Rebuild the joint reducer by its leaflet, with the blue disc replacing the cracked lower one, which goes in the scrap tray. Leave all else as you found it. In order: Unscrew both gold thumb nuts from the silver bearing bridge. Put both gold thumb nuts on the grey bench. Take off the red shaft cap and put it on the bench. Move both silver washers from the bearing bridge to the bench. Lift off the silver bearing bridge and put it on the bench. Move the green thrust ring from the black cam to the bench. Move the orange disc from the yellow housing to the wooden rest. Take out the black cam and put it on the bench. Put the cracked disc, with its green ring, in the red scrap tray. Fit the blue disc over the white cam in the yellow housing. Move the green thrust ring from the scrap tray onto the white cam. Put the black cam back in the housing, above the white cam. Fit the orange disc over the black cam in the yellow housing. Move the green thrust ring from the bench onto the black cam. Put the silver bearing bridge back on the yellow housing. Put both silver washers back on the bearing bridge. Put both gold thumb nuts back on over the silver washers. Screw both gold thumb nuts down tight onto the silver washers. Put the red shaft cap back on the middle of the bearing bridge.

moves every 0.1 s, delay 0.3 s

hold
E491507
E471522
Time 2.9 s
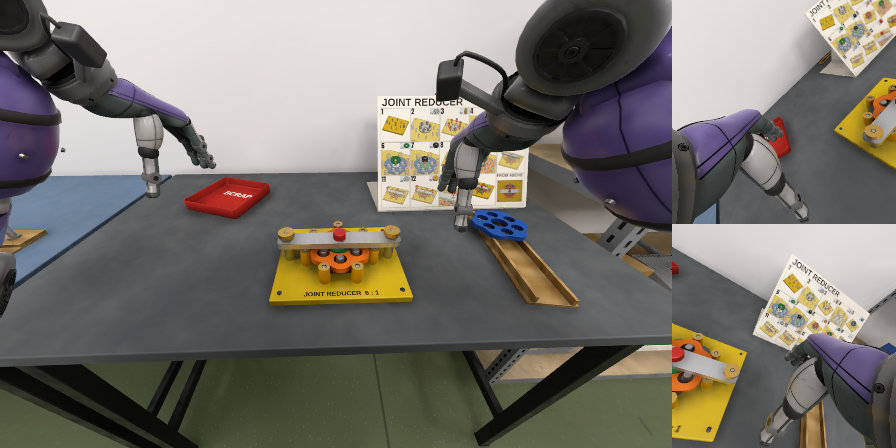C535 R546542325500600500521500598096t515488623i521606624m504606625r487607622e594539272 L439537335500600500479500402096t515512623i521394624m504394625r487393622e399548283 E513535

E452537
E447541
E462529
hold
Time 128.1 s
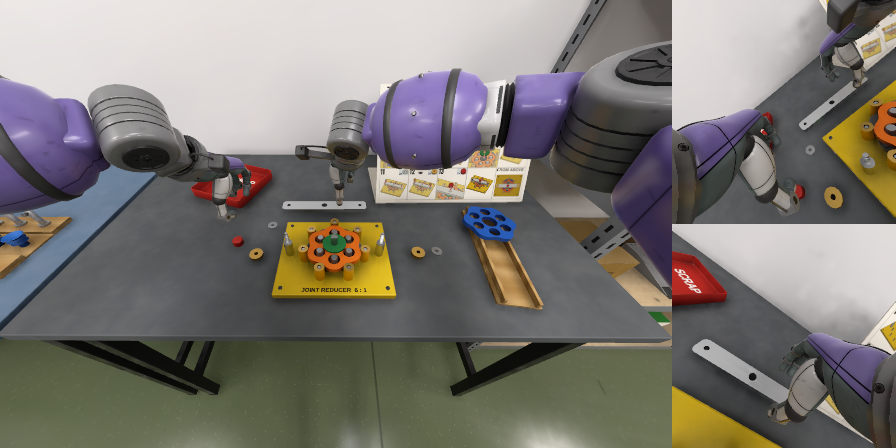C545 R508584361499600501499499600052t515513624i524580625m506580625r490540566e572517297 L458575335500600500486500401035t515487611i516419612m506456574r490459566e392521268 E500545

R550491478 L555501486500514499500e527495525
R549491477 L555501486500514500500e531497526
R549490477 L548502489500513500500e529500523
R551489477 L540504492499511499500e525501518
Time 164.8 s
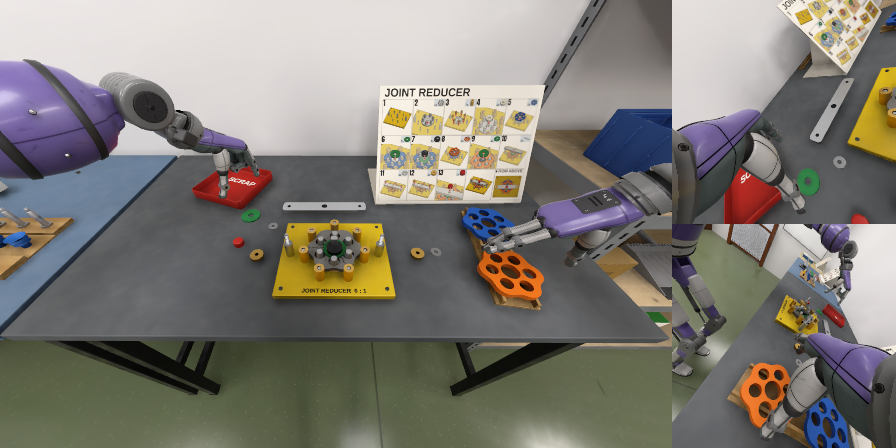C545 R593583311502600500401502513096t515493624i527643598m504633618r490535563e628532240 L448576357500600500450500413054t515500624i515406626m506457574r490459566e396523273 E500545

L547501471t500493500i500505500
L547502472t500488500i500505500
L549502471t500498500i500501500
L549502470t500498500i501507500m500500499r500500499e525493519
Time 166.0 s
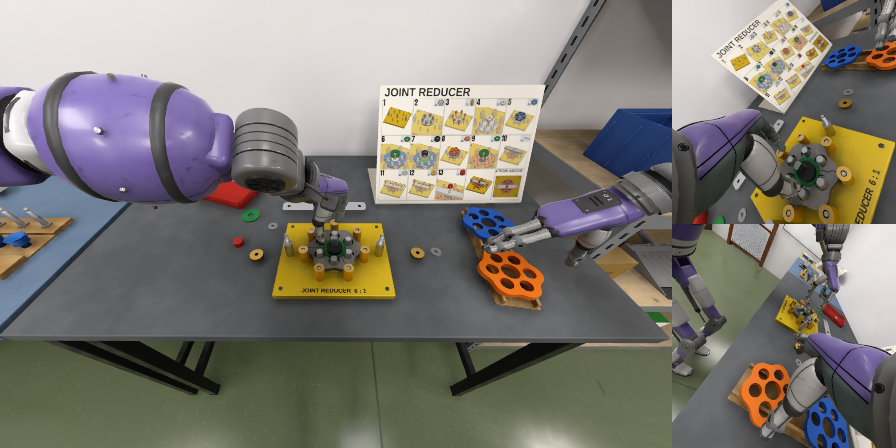C545 R593583311502600500401502513096t515493624i527643598m504633618r490535563e628532240 L500579326500600500450500413030t515486625i515424625m506457575r490460566e415520288 E500545

Lm500500501
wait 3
L500507501
L500514500
L500520499e502508502
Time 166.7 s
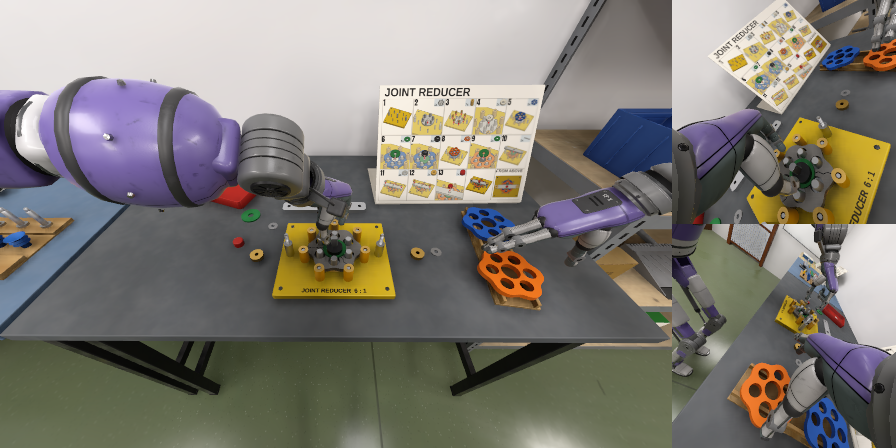C545 R593583311502600500401502513096t515493624i527643598m504633618r490535563e628532240 L501580325500600500450500413027t515483624i515424625m506457575r490459566e415520288 E500545

L500522499
L501520500
L500516500
L500509500
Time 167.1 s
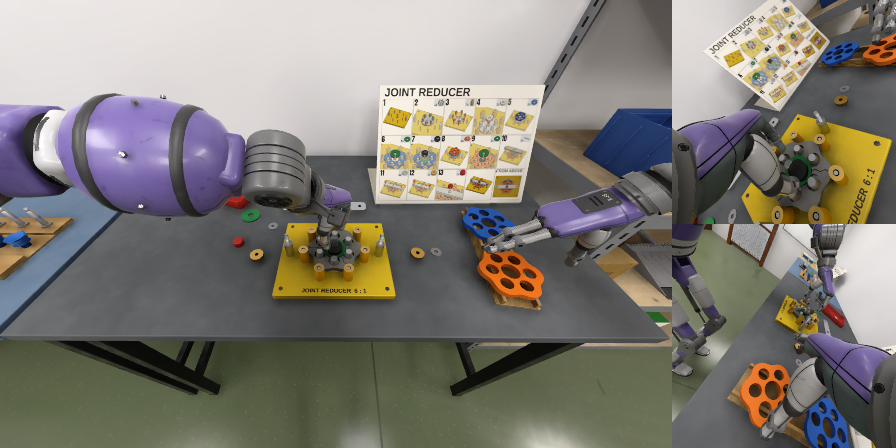C545 R593583311502600500401502513096t515493624i527643598m504633618r490535563e628532240 L501586325500600500450500413027t515483624i515424625m506457575r490459566e416524289 E500545

L500505500
L500502500
hold
hold
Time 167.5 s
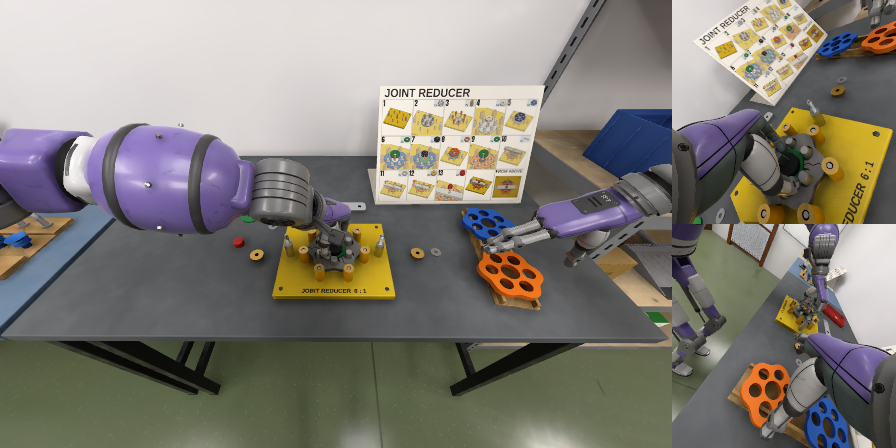C545 R593583311502600500401502513096t515493624i527643598m504633618r490535563e628532240 L501592325500600500450500413027t515483624i515424625m506457575r490459566e416527289 E500545

Lt500495500i500504500
hold
hold
Lt500496500i500504500
hold
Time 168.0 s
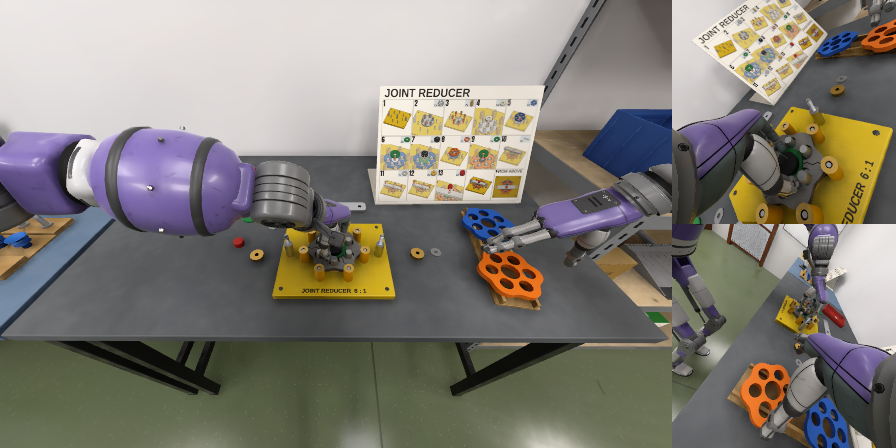C545 R593583311502600500401502513096t515493624i527643598m504633618r490535563e628532240 L501593325500600500450500413022t516479624i515427625m506457575r490459566e416527289 E500545

Lt499501500i500499500
Lt500497499i501503499m500500499
Lt500492499i501508499m500500497r500500497
Lt501489498i501511498
Lm500500497r500500497
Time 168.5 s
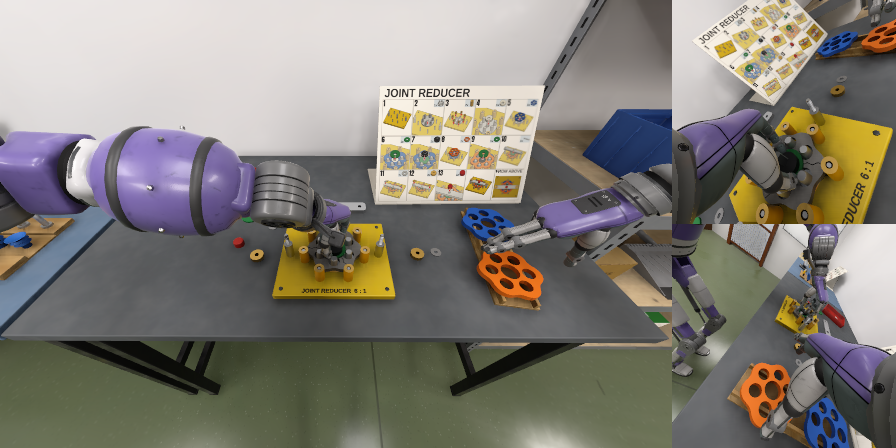C545 R593583311502600500401502513096t515493624i527643598m504633618r490535563e628532240 L501592325500600500450500413021t515478624i515428625m506457574r490459566e416527289 E500545

Lt501490498i501511498m500500497r500500497
Li501512498m500500497r500500497
Lm500500497
Lm500500497r500499497
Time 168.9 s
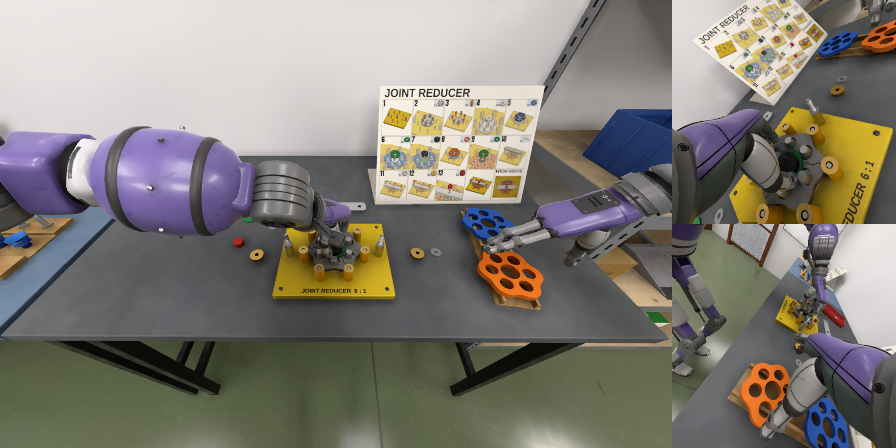C545 R593583311502600500401502513096t515493624i527643598m504633618r490535563e628532240 L501592325500600500450500413018t515476624i515428625m506457571r490459563e416527289 E500545

Lm500500497
Lm500500497r500499497
Lm500500497r500499498
Lm500499498r500499498
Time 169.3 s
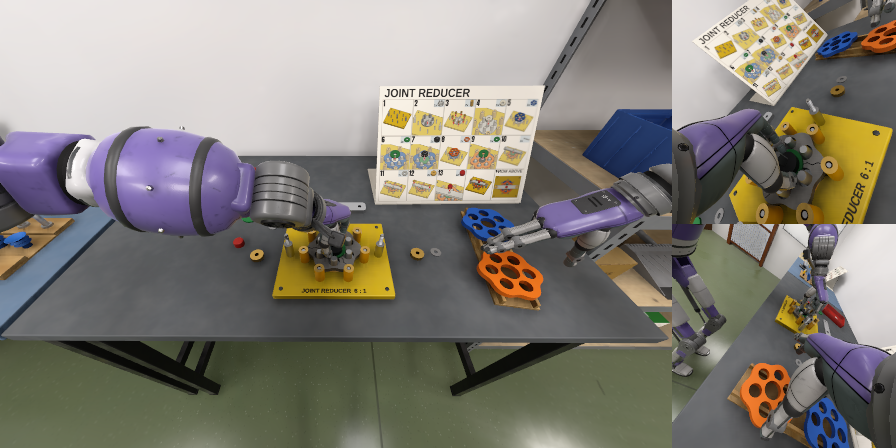C545 R593583311502600500401502513096t515493624i527643598m504633618r490535563e628532240 L501592325500600500450500413019t515476624i515428626m506457567r490459559e416527289 E500545

Lm500499498
Lm500499499
Lm500499499
hold
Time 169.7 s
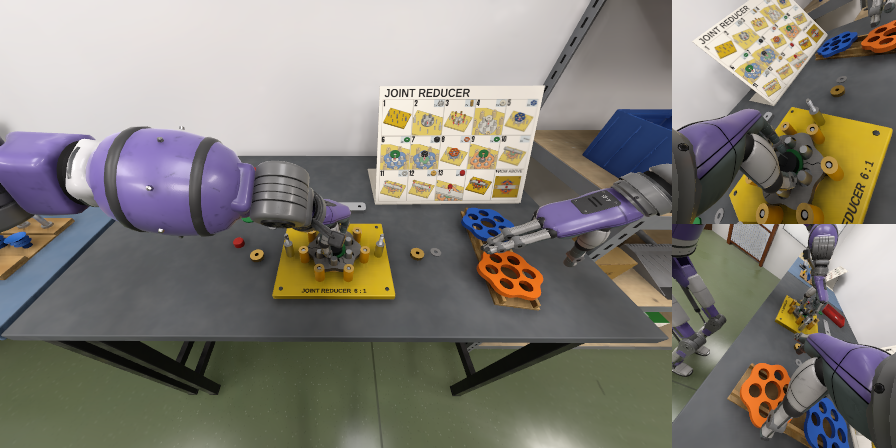C545 R593583311502600500401502513096t515493624i527643598m504633618r490535563e628532240 L501592325500600500450500413020t515476624i515428626m506455563r490457556e416527289 E500545

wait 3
L499499500t500489498
L499498500
L500496500t501489498
R500500500 L500493500
L500492501t501489497i501508498
L500488501
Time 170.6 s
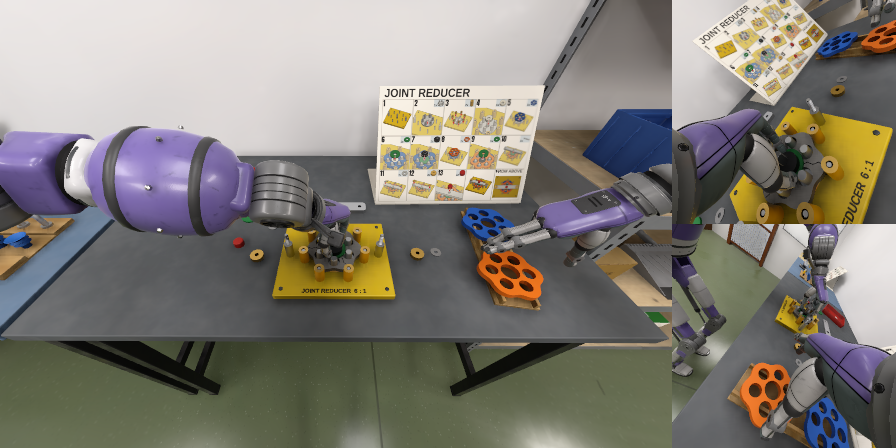C545 R593583311502600500401502513096t515493624i527643598m504633618r490535563e628532240 L500592325500600500450500413018t515476624i515431625m506455563r490457556e416527289 E500545

L500480501
L500476500e500484498
L501477501e499485498
L500484501e500489499
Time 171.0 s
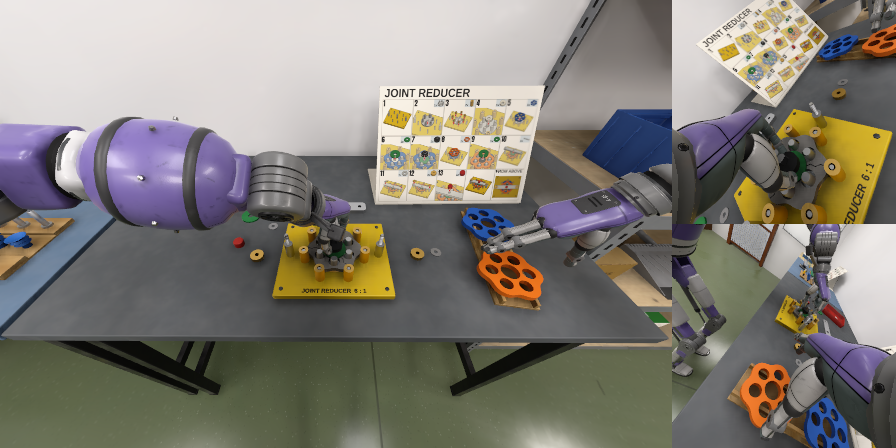C545 R593583311502600500401502513096t515493624i527643598m504633618r490535563e628532240 L500588325500600500450500413018t515476624i515432625m506455563r490457556e415524289 E500545

L500493500
hold
L500500500
hold
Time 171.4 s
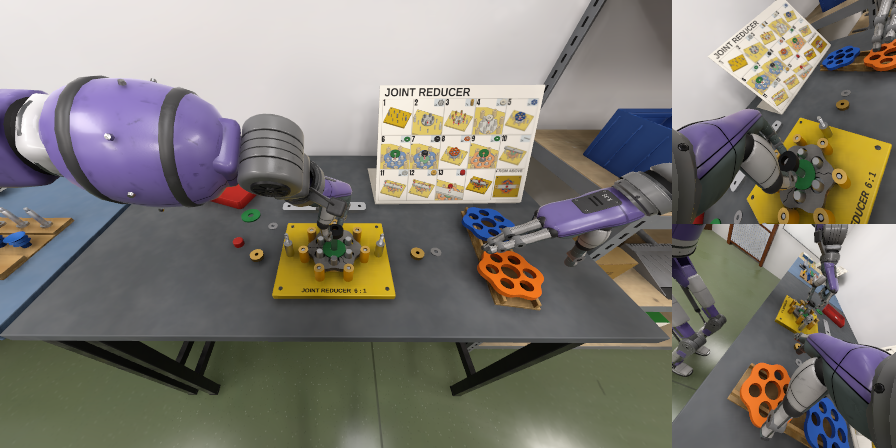C545 R593583311502600500401502513096t515493624i527643598m504633618r490535563e627532240 L500579325500600500450500413017t515475624i515431625m506455563r490457556e415519288 E500545

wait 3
L495498499
L489496498
L477495497
L467496496
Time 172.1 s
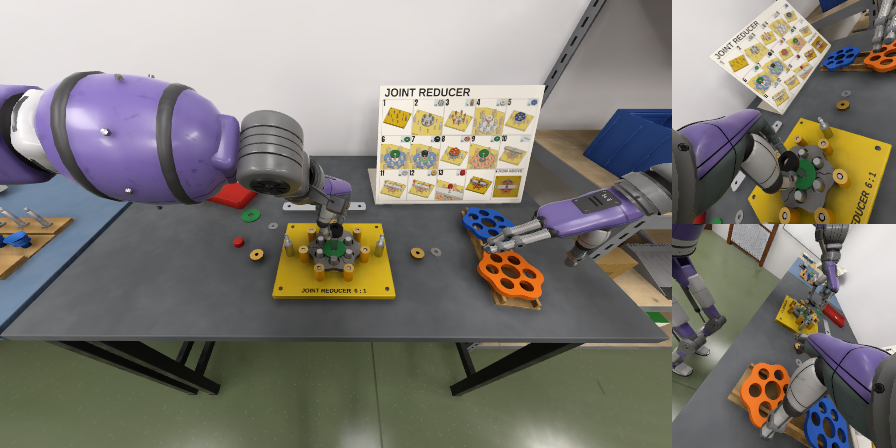C545 R593583311502600500401502513096t515493624i527643598m504633618r490535563e627532240 L500579325500600500450500413017t515475624i515431625m506455563r490457556e414519287 E500545

L455497493
L447498491e458502461
L445500492e460503457
L444504492e463509454
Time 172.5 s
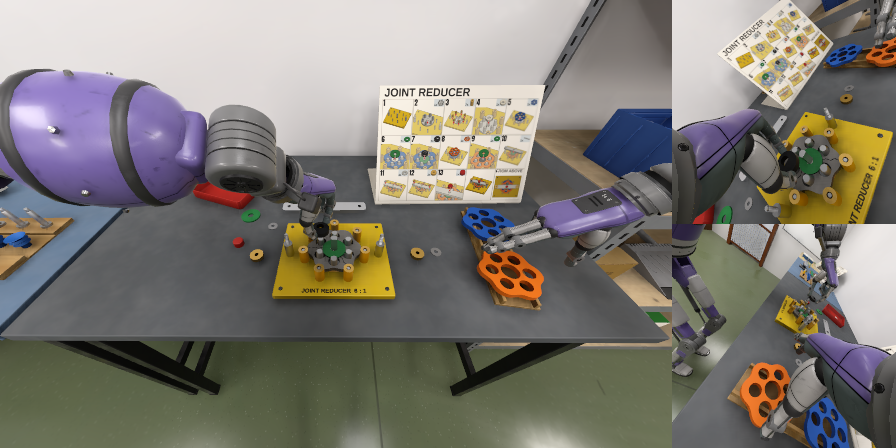C545 R593583311502600500401502513096t515493624i527643598m504633618r490535563e627532240 L489577324500600500450500413017t515475624i515431625m506455563r490457556e402519278 E500545

L445510492e468513453
L445515491e472514452
L448520491499499500500
L452523493
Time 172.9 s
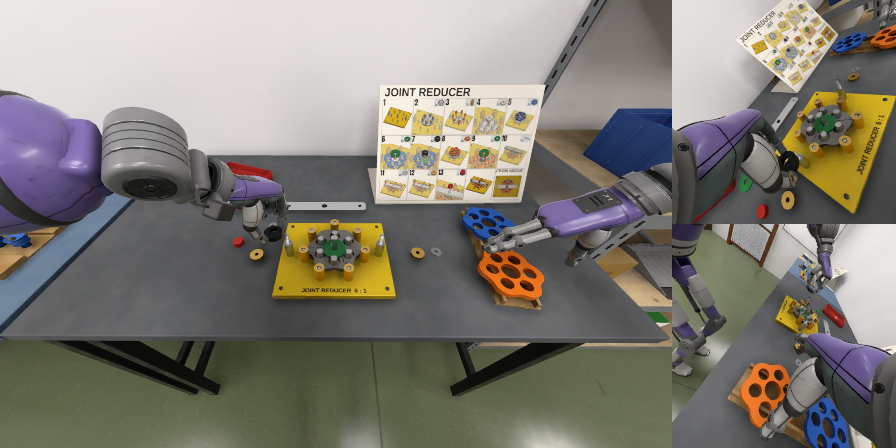C545 R593583311502600500401502513096t515493624i527643598m504633618r490535563e628532240 L465578320500600500450500413017t515475624i515431625m506455563r490457556e386523259 E500545

L458527494
L466529496
L480527498
L491525499
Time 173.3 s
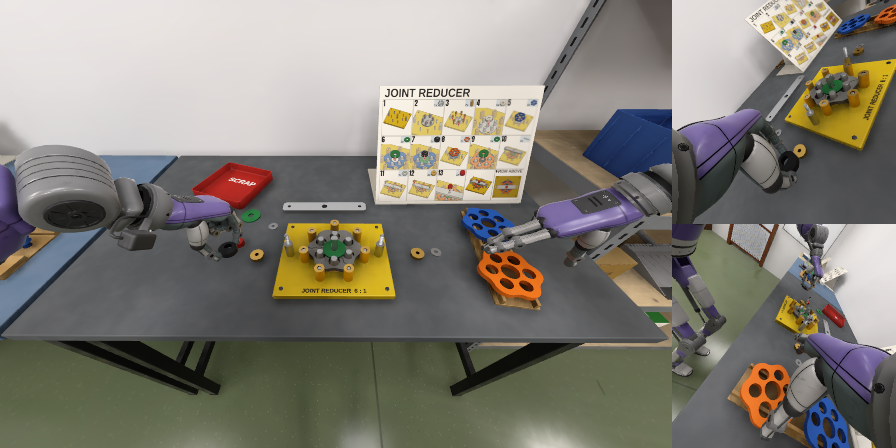C545 R593583311502600500401502513096t515493624i527643598m504633618r490535563e628532240 L444587316500600500451500413017t515475624i515431625m506455563r490457556e379529241 E500545

L497520500
L499514500
L500508500
L500503500
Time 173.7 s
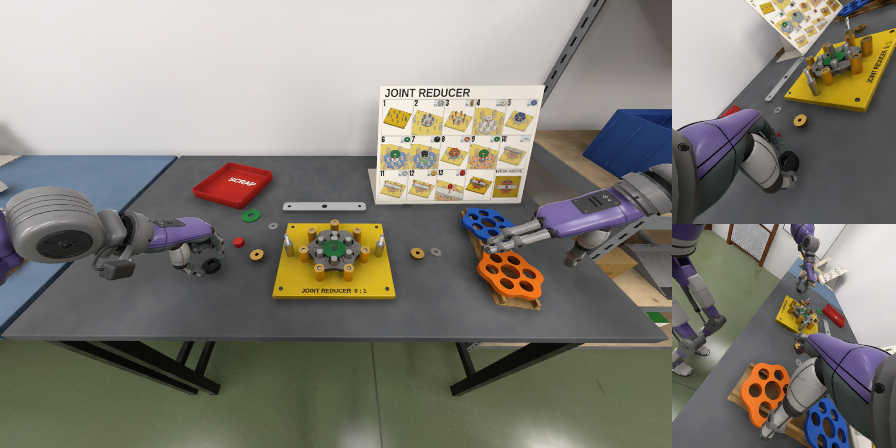C545 R593583311502600500401502513096t515493624i527643598m504633618r490535563e628532240 L436598315500600499451499413017t515475624i515431625m506455563r490457556e378532238 E500545

L500501500
hold
hold
Lt500495499i500504499
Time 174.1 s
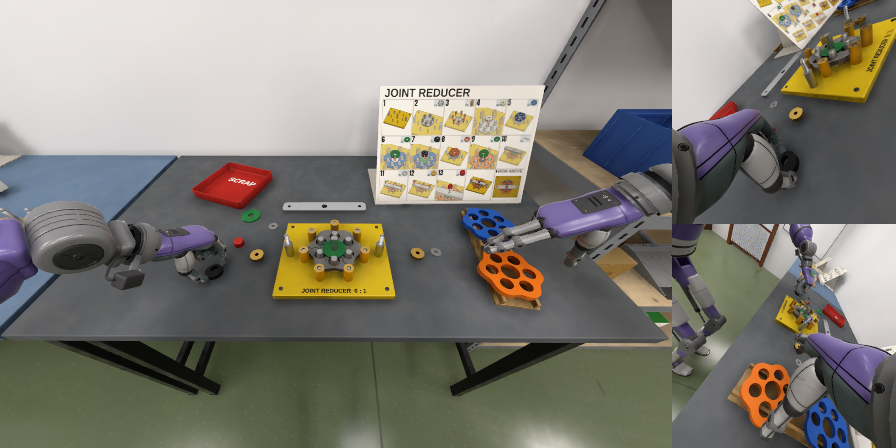C545 R593583311502600500401502513096t515493624i527643598m504633618r490535563e628532240 L436601315500600500451500413017t515475624i515430625m506455563r490457556e378532239 E500545

Lt500501500i500501500
Li500499500
Lt500501500i500498500
Lt500501500i500497500
Lt500503500i500497500
Lt500504500i500495500
hold
Li500496500
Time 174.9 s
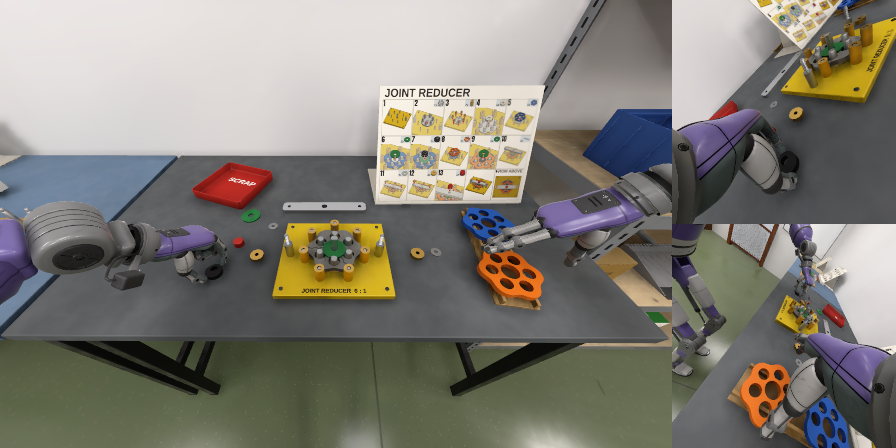C545 R593583311502600500401502513096t515493624i527643598m504633618r490535563e628532240 L436601315500600500451500413021t515478624i515428625m506455563r490457556e378532239 E500545

hold
hold
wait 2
Li500500501
hold
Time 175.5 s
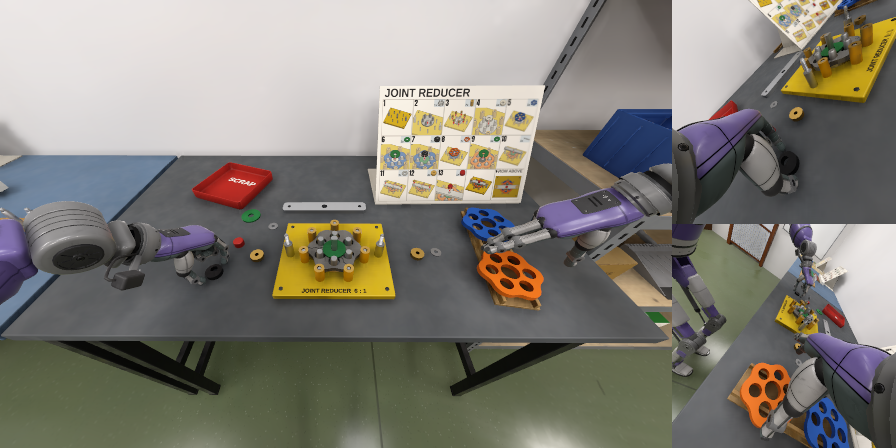C545 R593583311502600500401502513096t515493624i527643598m504633618r490535563e628532240 L436601315500600500451500413026t515481624i515424625m506455563r490457556e378532239 E500545

L499500501i500501500
L499499501i501501500
L500497501
L500495500m500501503r500501503
L500494500t500501500m500501506r500502506
L500489500i499499500r500503507
L500479500t500502501m500500506r500501506
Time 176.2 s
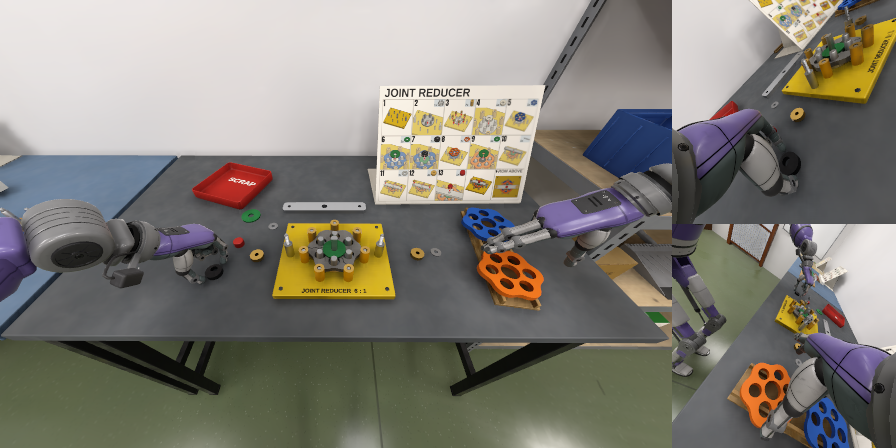C545 R593583311502600500401502513096t515493624i527643598m504633618r490535563e628532240 L436600315500600500451500413026t515481624i516425625m506455563r490457556e378532238 E500545

L500475500m500500506r500500504
L500479500
L500486501r500500502
Lm500500501
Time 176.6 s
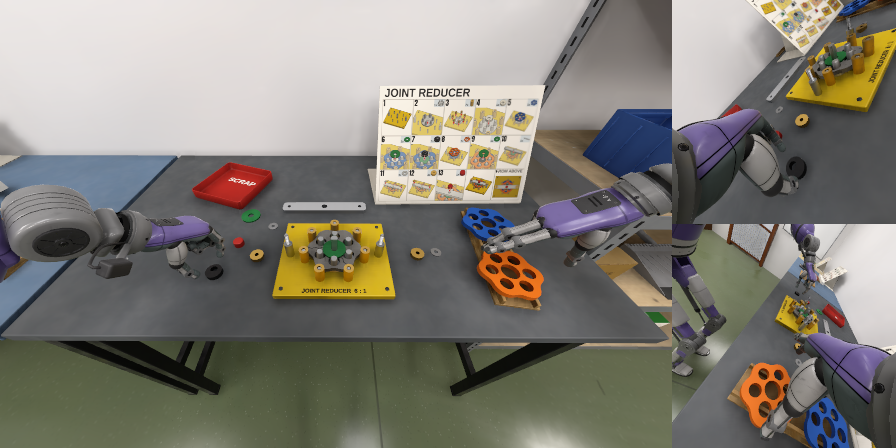C545 R593583311502600500401502513096t515493624i527643598m504633618r490535563e628532240 L436593315500600500451500413028t515483625i515424625m506456571r490460564e378531237 E500545

hold
L500500500
hold
hold
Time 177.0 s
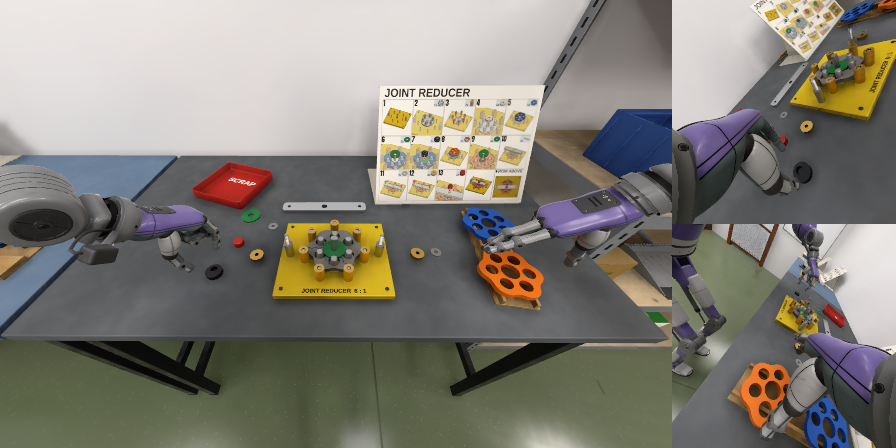C545 R593583311502600500401502513096t515493624i527643598m504633618r490535563e628532240 L436589315500600500451500413028t515483625i515424625m506456574r490460566e378530237 E500545

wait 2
Lt501511500i502494501m499501501r500502499
Lt502509501m499499503
Li502494501m499499503r500502499
Lt501505501i502494500m500499503r500502499
Lt500506500i502494500m500499503r500502499
Lt499507500i502494500m500499503r500502499
Lt499507500i502494500m500499503r500502499
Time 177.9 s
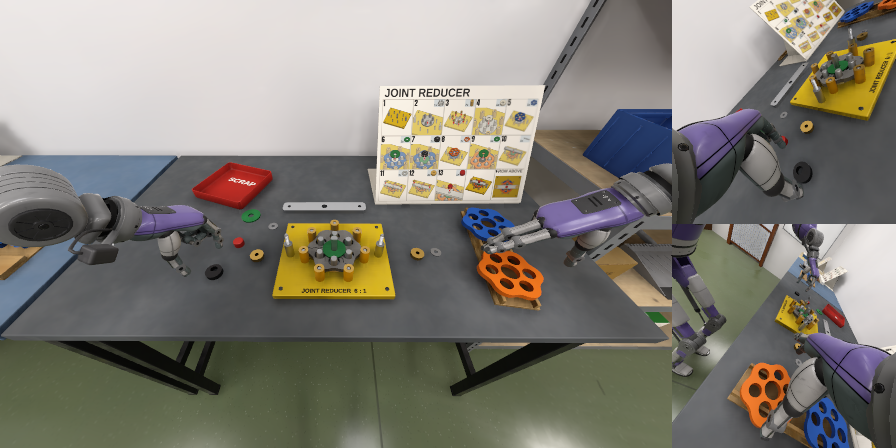C545 R593583311502600500401502513096t515493624i527643598m504633618r490535563e628532240 L436589315500600500451500413042t517493626i517416627m505456577r490462565e378530236 E500545

Lt499507499i502494499m500499503r500502499
Lt499508498i503494499m500499503
Li503494499m500499503
Li502494499m500499503
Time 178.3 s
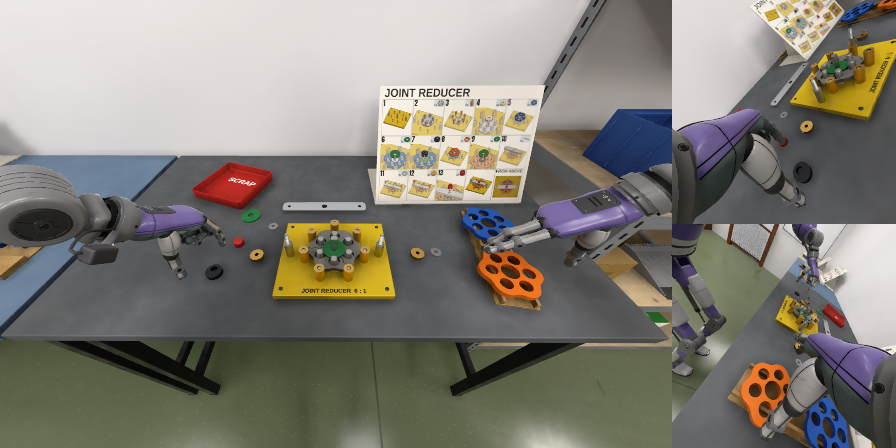C545 R593583311502600500401502513096t515493624i527643598m504633618r490535563e628532240 L436589315500600500451500413055t516502626i520408626m505455581r490465564e378530236 E500545

Li501494499m500499503
L501499500i502476491m500491513
L505495501500503500500i502477491m500490513
L510490502500506499500i502480490m500489513
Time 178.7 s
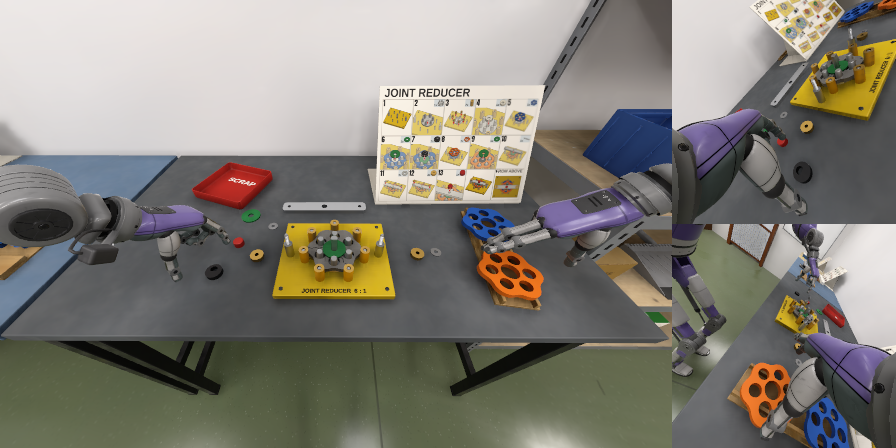C545 R593583311502600500401502513096t515493624i527643598m504633618r490535563e628532240 L436589315500600500451500413065t515507624i523401625m505453585r490465563e378530236 E500545

L519483504499510499500i501484489m500486511
Re501500500 L529479506499516498500i501485489m499485510e507488525
L542479508497522498500i501485487m499483509
L551481510496527498500i502488488m500482507
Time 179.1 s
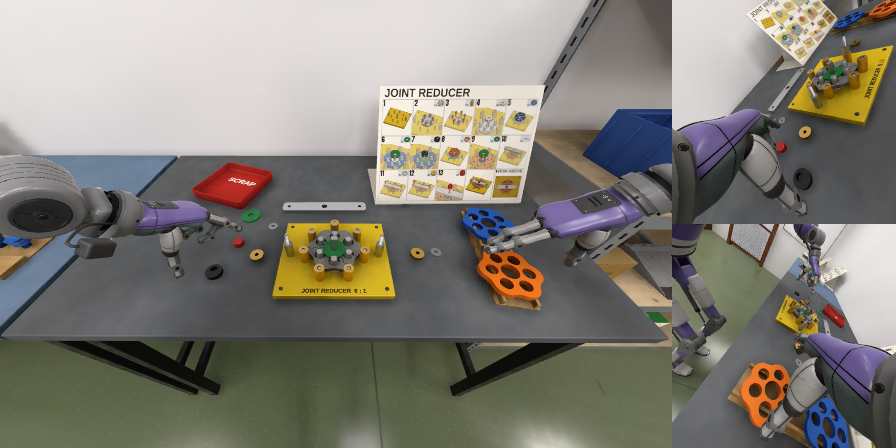C545 R593583311502600500401502513096t515493624i527643598m504633618r490535563e628532240 L440585316501600499444500417085t515508624i525375614m505440601r490465563e379529240 E500545

L557489511496530497500m500481506
L558496511496531497500i501493492m500480504e534493557
L557500510496530498500m500484503
L557502510496530498500i500498496m500488503
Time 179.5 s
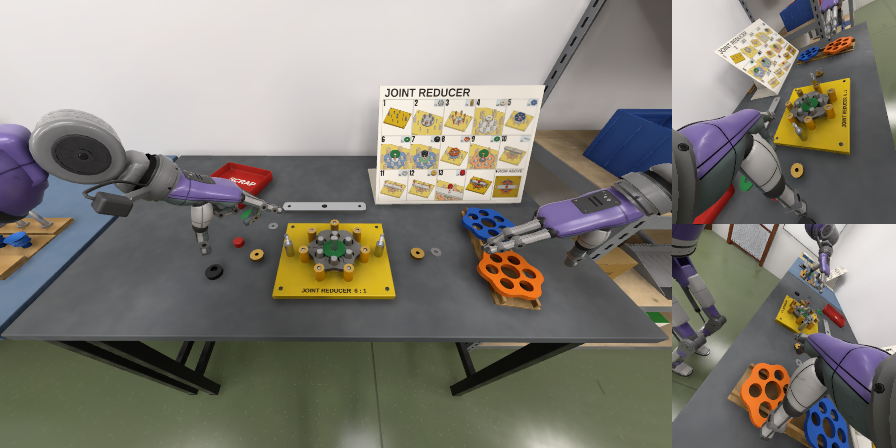C545 R593583311502600500401502513096t515493624i527643598m504633618r490535563e628531240 L461577320503600493417499444096t515508624i526360601m505418612r490465563e387524259 E500545

L555505510496531498500i500500499m500491503
L551509510496531498500m500492503e555513543
L539515507497522498500i500498497m500492502e545512530
L525519504499511499500m500492502
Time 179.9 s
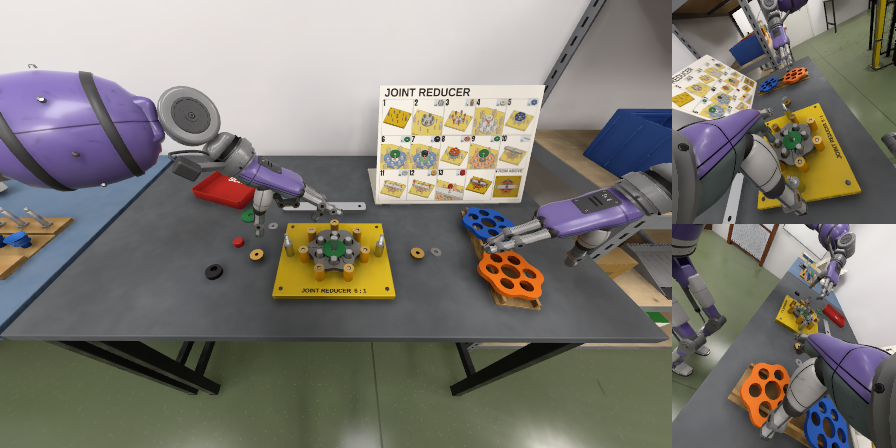C545 R593583311502600500401502513096t515493624i527643598m504633618r490535563e628531240 L485578325501599486401499487096t515508624i526357598m505399617r490465563e406525282 E500545

L511518501m500492502
L503514500m500493501
L500508500m500492501
L500503500500500500500m500492500
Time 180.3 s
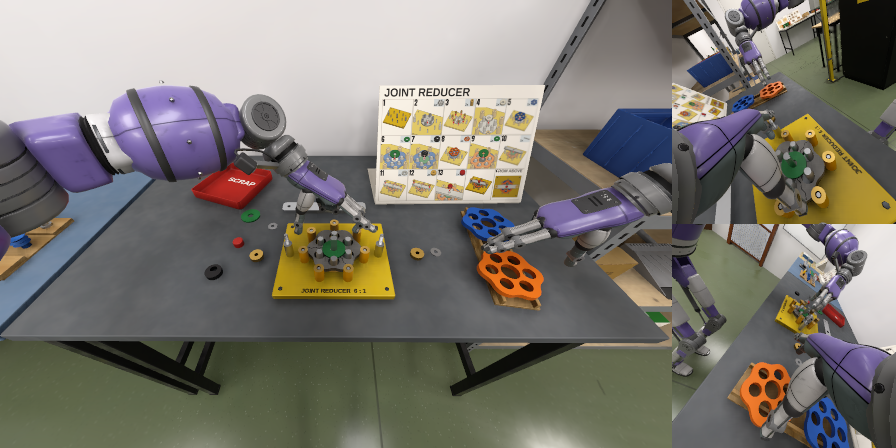C545 R593583311502600500401502513096t515493624i527643598m504633618r490535563e627532240 L497585327499599483400500509096t515508624i526358599m505389619r490465563e420530291 E500545

L500500500m500492500
Lm500492499
Lm500492499
Lm500492498
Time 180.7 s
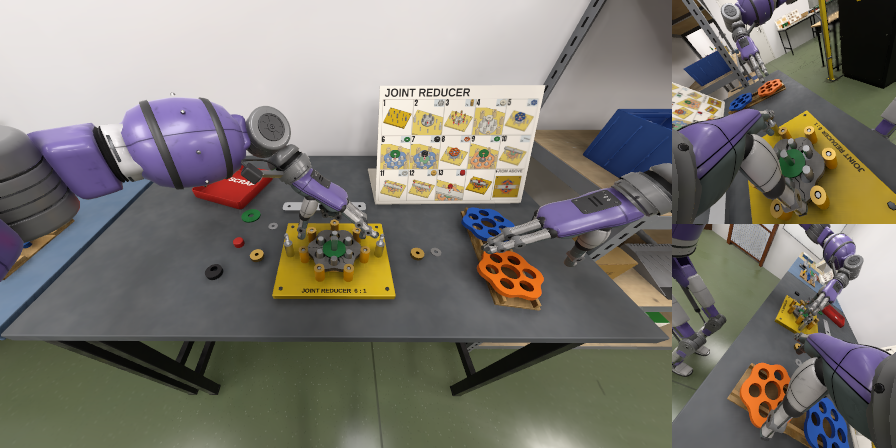C545 R593583311502600500401502513096t515493624i527643598m504633618r490535563e628532240 L497587327499599483400500508096t515508624i526358599m504377620r490465563e420531291 E500545

Lm500494498
hold
hold
L500503499
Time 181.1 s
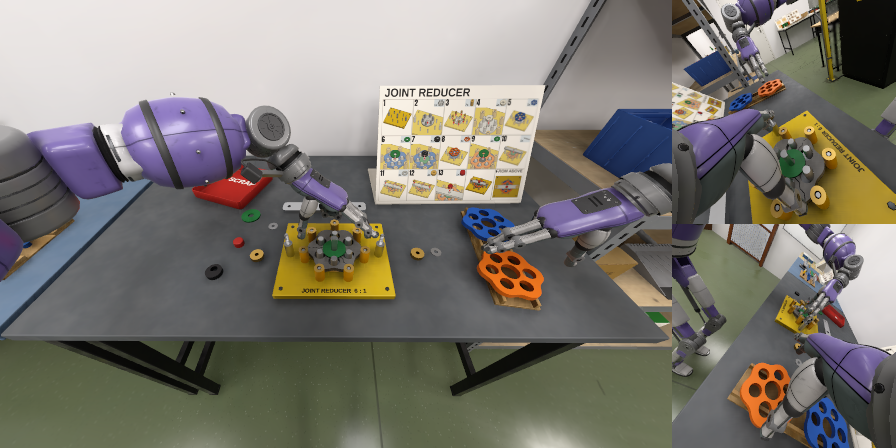C545 R593583311502600500401502513096t515493624i527643598m504633618r490535563e628532240 L497587327499599483400500508096t515508624i526358599m504368618r490465563e420531291 E500545

L499507498
L499510498
L500511499
L501510500
L501510500
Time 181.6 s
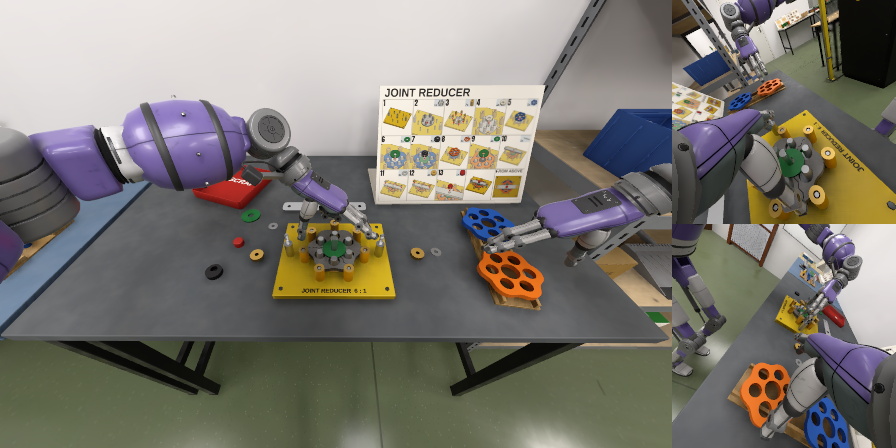C545 R593583311502600500401502513096t515493624i527643598m504633618r490535563e628532240 L497589326499599483400500508096t515508624i526358599m504367618r490465563e419533291 E500545

L500509500
L500508500
L500506500
L500506500
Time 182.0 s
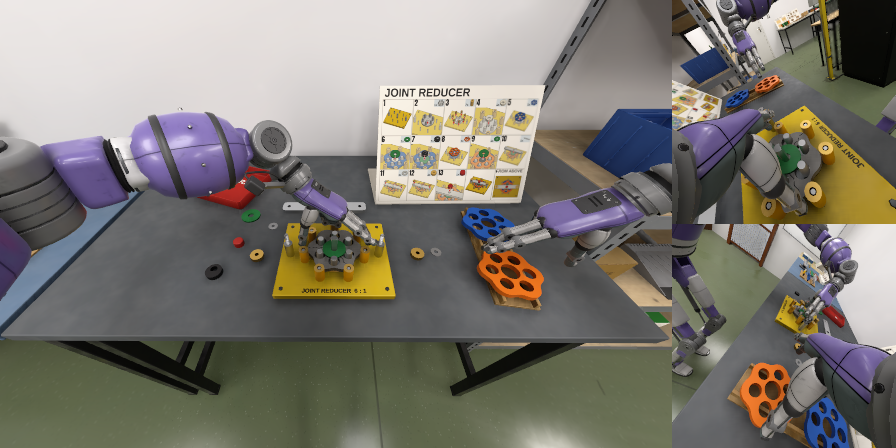C545 R593583311502600500401502513096t515493624i527643598m504633618r490535563e628532240 L497593326499599483400500508096t515508624i526358599m504367618r490465563e420535291 E500545

L500505500
L501505500
hold
hold
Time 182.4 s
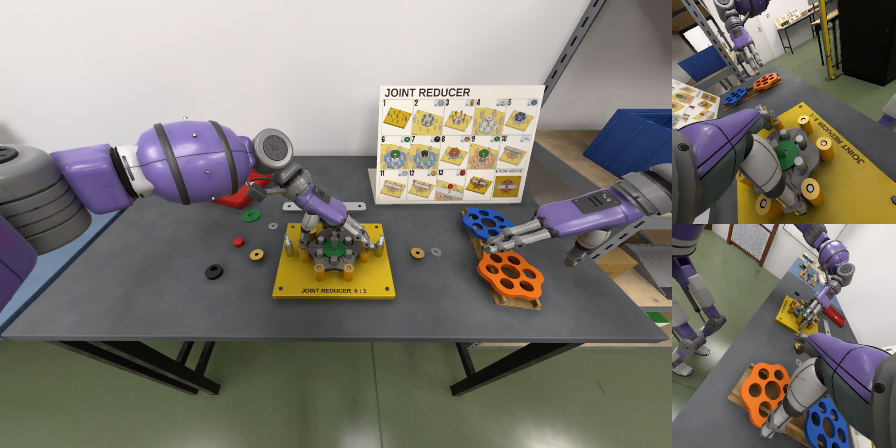C545 R593583311502600500401502513096t515493624i527643598m504633618r490535563e628532240 L497596326499599483400500508096t515508624i526358599m504367618r490465563e420537291 E500545

Li501495494
Li501497495
Li500498497
Li500501500
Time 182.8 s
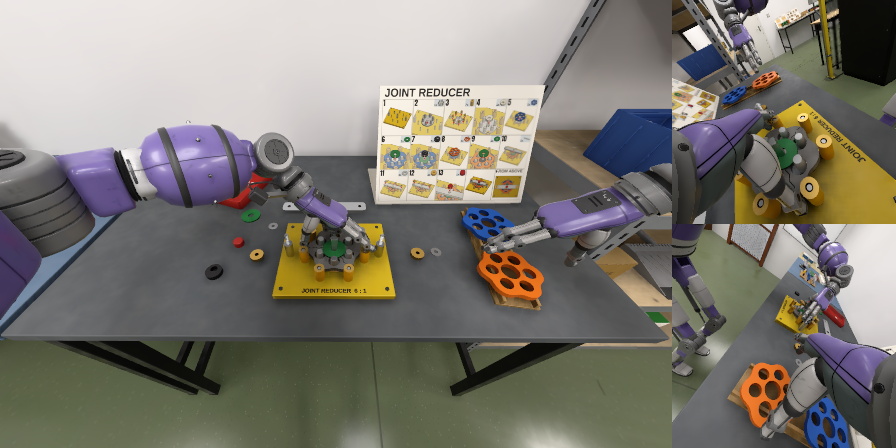C545 R593583311502600500401502513096t515493624i527643598m504633618r490535563e628532240 L497597326499599483400500508096t515508624i526358599m504367618r490465563e420537291 E500545

Li500499498
hold
hold
Lt500492500m500509504
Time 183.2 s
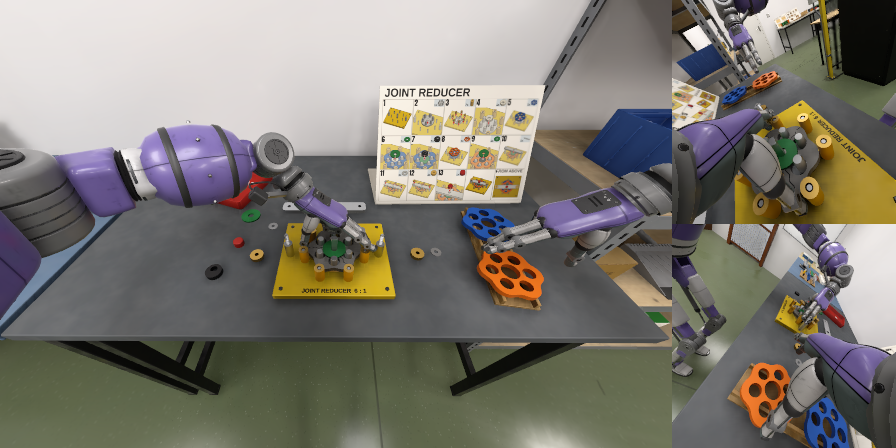C545 R593583311502600500401502513096t515493624i527643598m504633618r490535563e628532240 L497597326499599483400500508096t515508624i526358599m504367618r490465563e420537291 E500545

hold
Lt500492500
Lt500493500m500504502
Lt500491501m499507503
Lt500489501i501493491m499510504
Lt500492501i501495493
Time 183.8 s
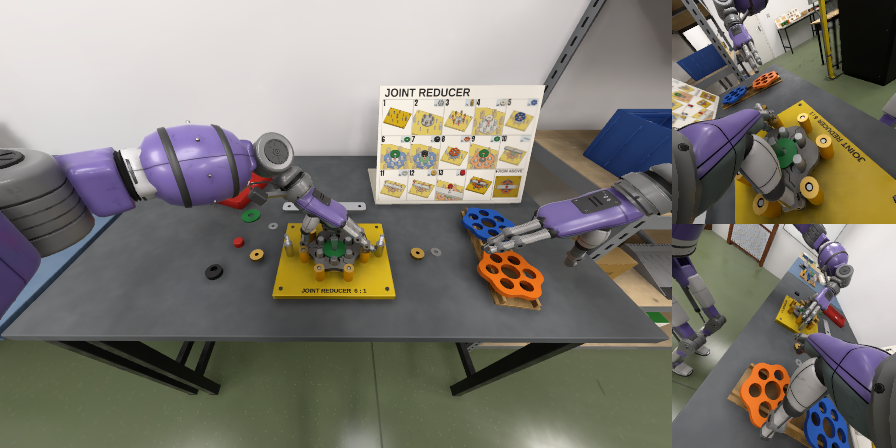C545 R593583311502600500401502513096t515493624i527643598m504633618r490535563e628532240 L497597326499599483400500508096t515502624i526358599m504373620r490465563e420537291 E500545

Lt499493501i500498497m500506502
Lt499494501i500502502m501505502
Lt498497500m502504502
Li500498498m503503502
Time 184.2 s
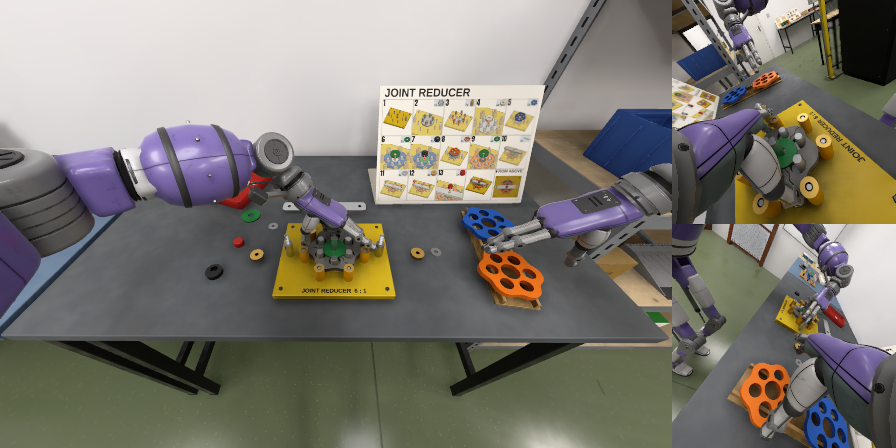C545 R593583311502600500401502513096t515493624i527643598m504633618r490535563e628532240 L497597326499599483400500508096t515501624i527354594m503377622r490465563e420537291 E500545

hold
Lt500496501m502502501
L500500500499499499500t502493501i500500499m500502500
L499500500499499498500t503491502
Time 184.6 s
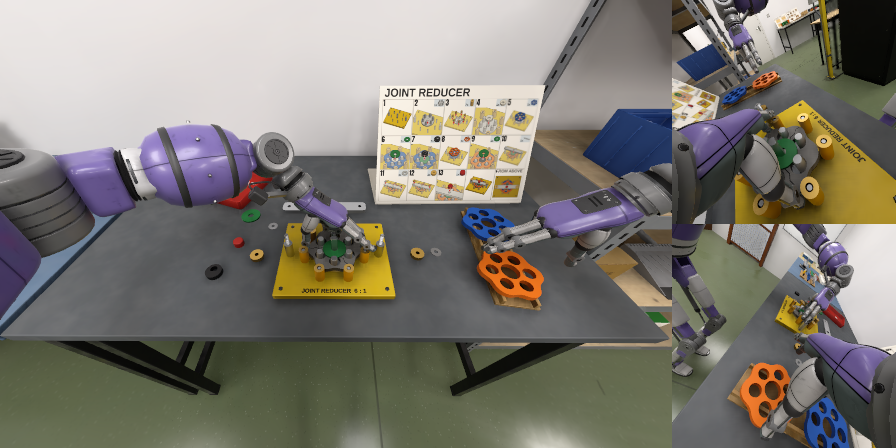C545 R593583311502600500401502513096t515493624i527643598m504633618r490535563e628532240 L497597326499599483400500508096t514501624i527357598m505377622r490465563e420537291 E500545

L499500501500500498500t503493501m498502500
L500499500500500498500e498498499
L500499500500500498500
hold
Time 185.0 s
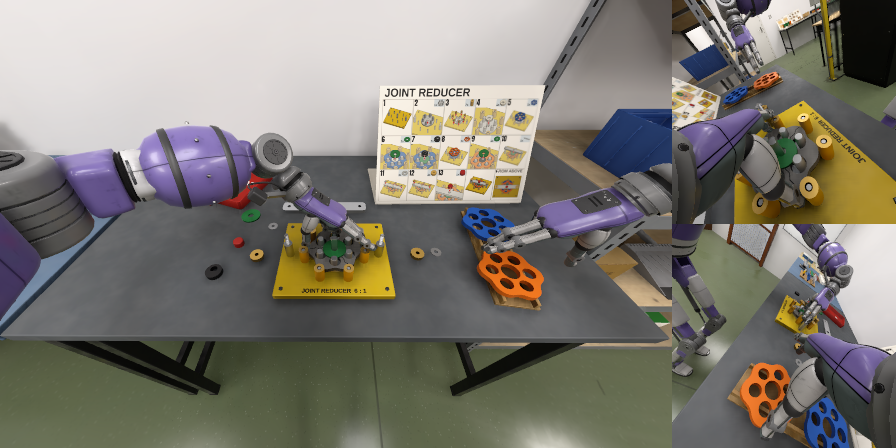C545 R593583311502600500401502513096t515493624i527643598m504633618r490535563e628532240 L497597326501598482400502508096t516500625i526359600m505375621r490465563e419538291 E500545

L500499500500500500500
L501499500500500501500
L501498500500500502500
L500497500t497498499i500496495m501504502
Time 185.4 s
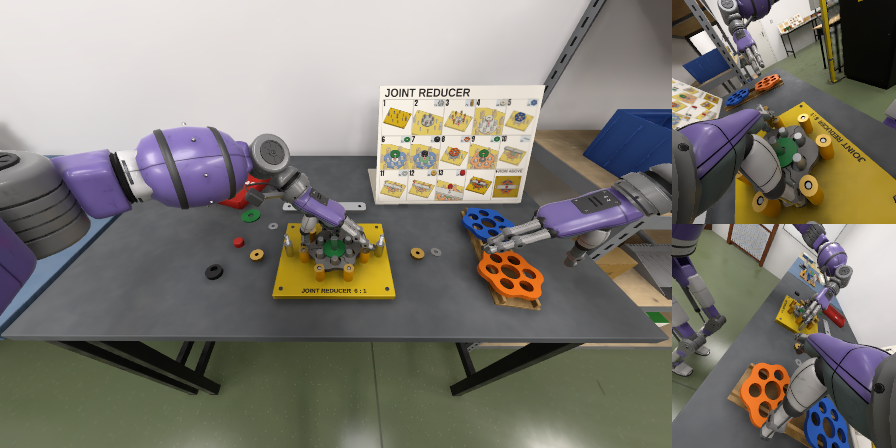C545 R593583311502600500401502513096t515493624i527643598m504633618r490535563e628532240 L497597326503598482400504508096t517501625i526359600m503374620r490465563e419537291 E500545

L500496500500500501500t495498499i501496495m501506504
L501496500500500501500t493498499m502510505
L501496500t494495499m502514506
L500494500t497491500i500499498m501516506
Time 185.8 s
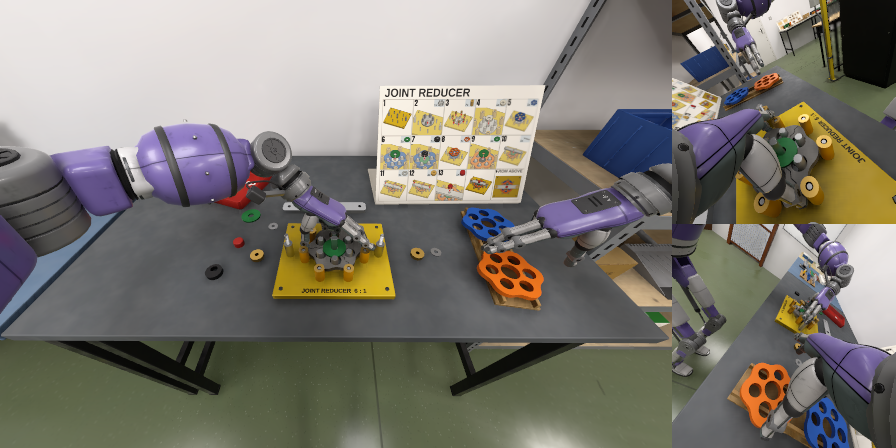C545 R593583311502600500401502513096t515493624i527643598m504633618r490535563e628532240 L497596326501598482400502508096t516503624i526358599m504373620r490465563e420536291 E500545

L499492500t501488500m500518506
L499491501
L500491500
L500489500
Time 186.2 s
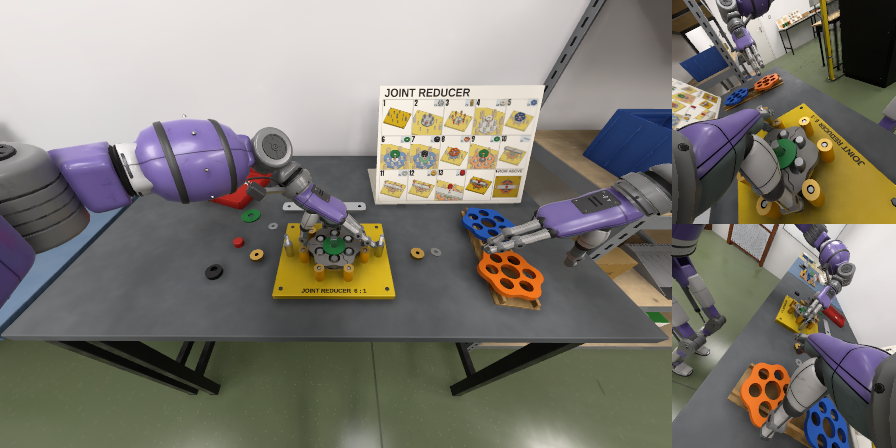C545 R593583311502600500401502513096t515493624i527643598m504633618r490535563e628532240 L497594326500598482400501508096t512503623i527357598m505375622r490465563e419535291 E500545

L500485500
L500481500
L500482500
L499485499t501496501m500503500e498489499
